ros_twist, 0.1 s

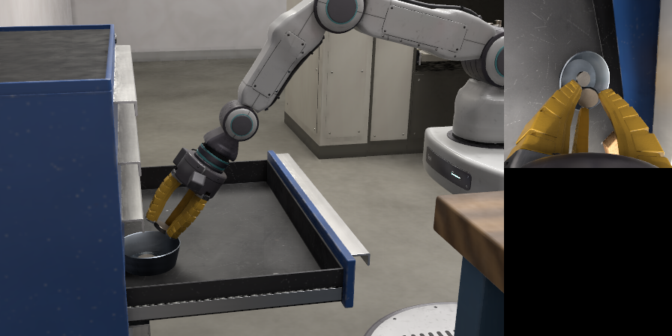R 702 -3 71, 59 0 -81, 81 1 59, 33. Camera 753 1160 572, -18 -93 -32, -98 19 0

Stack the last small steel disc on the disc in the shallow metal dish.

twist: {linear: {x: 0.032, y: 0.019, z: -0.018}, angular: {x: 0.00, y: 0.17, z: 0.01}}
gripper: {position: 0.027}
